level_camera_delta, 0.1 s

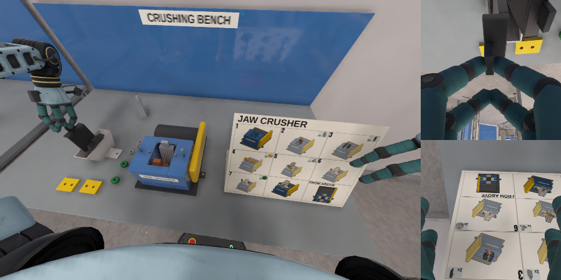R 387 274 123, 0 100 0, -100 0 9, 112, tips 19 -66 131, 19 66 131, -19 66 131, -19 -66 131. L -518 362 335, -12 88 -47, 97 0 -26, 1, tips 19 7 131, 19 -10 131, -19 -5 130, -19 4 130. Camera 546, 0 80 61, 100 0 0

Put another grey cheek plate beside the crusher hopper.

R500500500500500500500t500500500i500500500m500500500r500500500 L501513500501500500499t500469479i501546455m500540462r500459460
